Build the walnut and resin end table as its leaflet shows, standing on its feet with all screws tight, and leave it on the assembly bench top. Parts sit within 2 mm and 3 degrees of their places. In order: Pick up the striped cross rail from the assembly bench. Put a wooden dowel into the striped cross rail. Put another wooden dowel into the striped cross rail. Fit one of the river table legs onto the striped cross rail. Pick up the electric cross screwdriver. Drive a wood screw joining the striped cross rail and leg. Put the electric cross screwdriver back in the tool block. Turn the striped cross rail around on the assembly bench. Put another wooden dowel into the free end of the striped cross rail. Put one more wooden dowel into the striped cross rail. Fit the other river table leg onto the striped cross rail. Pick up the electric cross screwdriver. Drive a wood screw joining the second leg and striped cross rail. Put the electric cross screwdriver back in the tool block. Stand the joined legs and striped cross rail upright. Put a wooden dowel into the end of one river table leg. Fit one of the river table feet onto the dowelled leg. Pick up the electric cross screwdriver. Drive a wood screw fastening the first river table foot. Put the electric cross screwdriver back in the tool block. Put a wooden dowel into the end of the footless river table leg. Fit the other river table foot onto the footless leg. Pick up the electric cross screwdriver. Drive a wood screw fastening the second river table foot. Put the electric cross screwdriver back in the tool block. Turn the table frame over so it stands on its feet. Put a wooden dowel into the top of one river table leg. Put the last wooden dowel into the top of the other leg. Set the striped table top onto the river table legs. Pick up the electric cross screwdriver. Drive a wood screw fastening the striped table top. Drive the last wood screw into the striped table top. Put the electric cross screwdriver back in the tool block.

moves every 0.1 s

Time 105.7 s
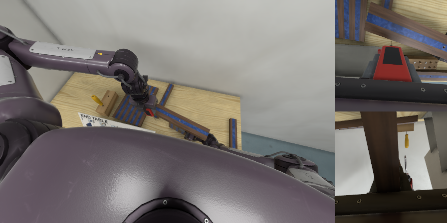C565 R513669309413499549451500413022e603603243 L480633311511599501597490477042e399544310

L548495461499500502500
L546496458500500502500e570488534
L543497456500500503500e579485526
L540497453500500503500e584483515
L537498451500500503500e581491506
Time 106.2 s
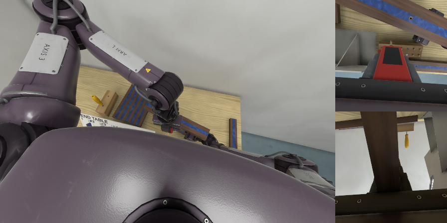C565 R513669309413499549451500413022e602602243 L504631288505600501597495477042e440538326

L535498451499500503500e576506497
L535500451499500503500
L530508457500500502500
L523518466500500501500e546521485
L512521481e525516490
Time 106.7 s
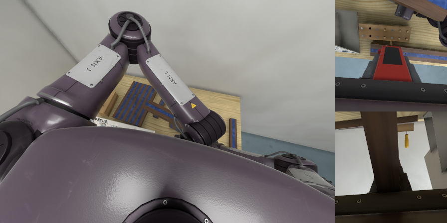C565 R512669310413499549451500413022e602602244 L520637266500600500597500477042e476544321

L502518494e510503495
L498512500e503498498
L498507500500500500500e502498499
L498503500
L499501499
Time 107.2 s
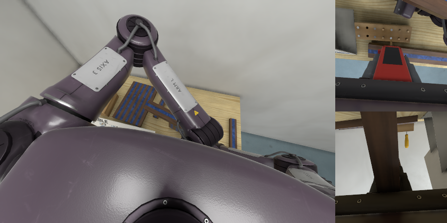C565 R513669309413499549451500413022e602603244 L520643266500600500597500477042e480545319

hold
hold
hold
hold
hold
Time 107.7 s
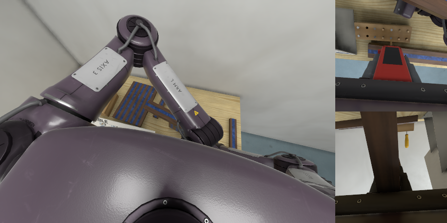C565 R513669309413499549451500413022e602603244 L520643265500600500597500477042e480546319

L497499500
hold
hold
hold
L499503502
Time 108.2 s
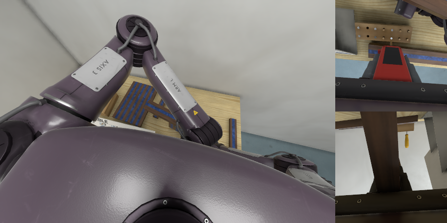C565 R513669309413499549451500413022e602603244 L520643266500600500597500477042e480546320

R499500499 L500507504
L500508503
L499507500
L499505499
L499504499
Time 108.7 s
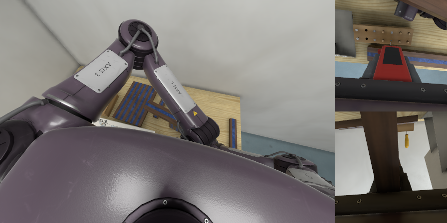C565 R513669309413499549451500413022e602603244 L520648267500600500597500477042e480548320

L498505499
L498504499
L499503499
L499505499
hold
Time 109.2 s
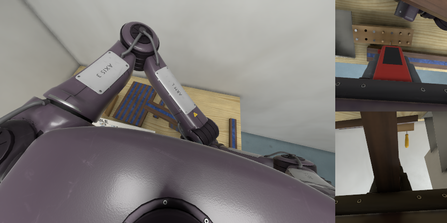C565 R513670310413499549451500413022e602603244 L520649267500600501597500477042e480549320

L498506499
hold
hold
hold
L498506501
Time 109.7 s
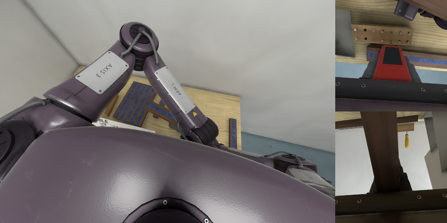C565 R513669310413499549451500413022e602603244 L520649267500600500597500477042e480549320

hold
hold
hold
hold
L499486500
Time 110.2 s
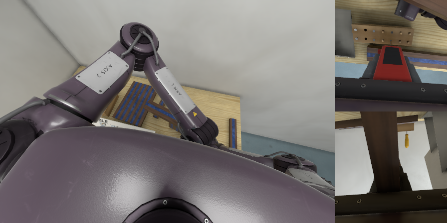C565 R513669310413499549451500413022e602603244 L520649267500600500597500477042e480549320

L499466500e495478502
L499450501e494456500
L498443503e489447498
L497442510e479440496
L496444517e469441494
